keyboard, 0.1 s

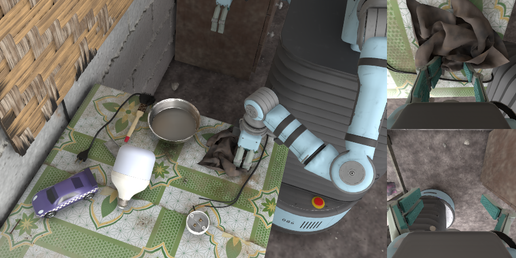R 169 960 1169, 0 100 0, 32 0 95, 120. L 202 930 575, 0 100 2, 32 -2 95, 55. Camera 949, 5 82 58, 100 -7 0

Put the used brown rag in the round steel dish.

L> r1 w3 x1
